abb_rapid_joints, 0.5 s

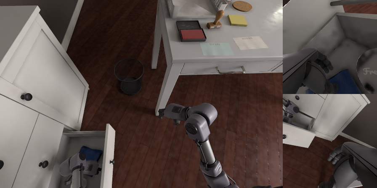R joints -11 10 139 30 -94 -24, 355 -223 487, 0 0 -100, 76 64 0, 60, tips 15 9 125, 24 84 125, 5 84 125, -11 40 66, -27 37 60. L joints 1 8 65 30 -82 -130, 286 305 148, 10 17 -98, 49 85 20, 35, tips 15 -22 124, 23 -72 125, 5 -72 125, -11 -40 66, -27 -37 59. Torso joints 50. Base. Head -20 62. Camera 221 -22 1145, 44 -16 -88, -34 -94 0
T_ROB_R: MoveAbsJ [-11.3,9.6,139.3,30.0,-94.4,-24.2], vmax, fine, tool0;
T_ROB_R: g_MoveTo 60.3;
T_ROB_R: Set_thumb [15.5,8.9,124.5];
T_ROB_R: Set_index [23.9,84.1,125.4];
T_ROB_R: Set_middle [5.0,84.2,125.2];
T_ROB_R: Set_ring [-11.3,39.8,66.3];
T_ROB_R: Set_little [-27.0,37.3,59.9];
T_ROB_L: MoveAbsJ [0.5,8.3,65.4,30.5,-81.5,-129.6], vmax, fine, tool0;
T_ROB_L: g_MoveTo 35.1;
T_ROB_L: Set_thumb [14.8,-21.8,124.4];
T_ROB_L: Set_index [22.7,-71.9,125.0];
T_ROB_L: Set_middle [5.0,-71.9,125.2];
T_ROB_L: Set_ring [-11.3,-40.3,66.0];
T_ROB_L: Set_little [-27.0,-37.2,59.0];
Set_torso [50.2];
Set_base [0.0,0.0,0.0];
Set_head [-20.1,61.9];

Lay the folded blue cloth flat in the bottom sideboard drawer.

T_ROB_R: g_MoveTo 60.2;
T_ROB_R: Set_thumb [15.6,8.9,124.5];
T_ROB_R: Set_index [23.8,84.7,125.4];
T_ROB_R: Set_middle [5.0,85.0,124.4];
T_ROB_R: Set_ring [-11.3,39.6,66.6];
T_ROB_R: Set_little [-27.0,37.3,60.2];
T_ROB_L: MoveAbsJ [1.2,8.6,63.1,31.0,-80.3,-130.6], vmax, fine, tool0;
T_ROB_L: g_MoveTo 29.8;
T_ROB_L: Set_thumb [15.3,-27.3,123.4];
T_ROB_L: Set_index [22.7,-70.9,125.0];
T_ROB_L: Set_middle [5.0,-69.6,124.7];
T_ROB_L: Set_ring [-11.3,-40.2,65.0];
T_ROB_L: Set_little [-26.5,-37.2,58.9];
Set_base [0.1,0.0,0.0];
